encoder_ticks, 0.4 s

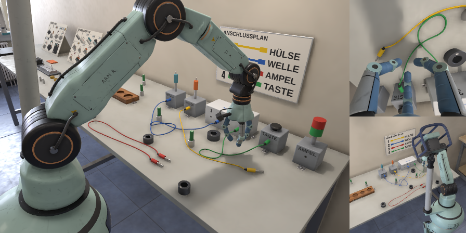R joints -3 35 84 -2 51 -59, 561 29 83, 2 -2 -100, 45 89 -1, 31, tips 0 -23 147, 21 12 147, -20 11 147. Torso joints 280. Base. Camera 27 -573 574, 38 81 -46, 91 -42 0
2009,2451,3008,2023,2631,1381,31,0,-23,147,21,12,147,-20,11,147,280,0,0,2048

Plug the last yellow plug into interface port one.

2101,2483,2967,2057,2655,1357,30,0,-23,147,21,12,147,-20,11,147,280,0,0,2048
